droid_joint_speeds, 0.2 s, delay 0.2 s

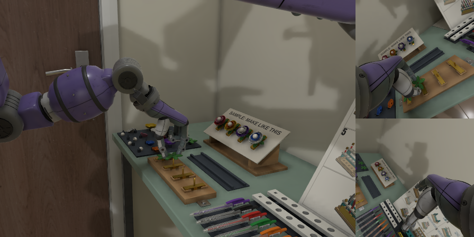R joints 89 43 -38 115 64 -102 35, 493 -163 372, 0 0 -100, 95 30 0, 96, tips 15 -12 123, 21 106 124, 4 106 125, -13 107 122. L joints 26 23 -18 116 13 -78 19, 457 160 49, 0 0 -100, -99 13 0, 12, tips 15 -27 124, 15 -64 126, 7 -44 71, -10 -40 63. Torso joints 480. Base. Camera 83 -458 339, 51 82 -27, 85 -53 1

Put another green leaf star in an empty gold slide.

[0.00, 0.00, 0.00, 0.00, 0.00, 0.00, 0.00, 0.00, 0.000, 0.000, 0.000, 0.000, 0.000, 0.000, 0.000, 0.000, 0.000, 0.000, 0.000, 0.000, -0.03, -0.01, -0.01, -0.06, -0.02, 0.09, -0.01, 1.00, 0.000, 0.000, 0.000, 0.000, 0.000, 0.000, 0.000, 0.000, 0.000, 0.000, 0.000, 0.000, 0.000, 0.000, 0.000, 0.00]
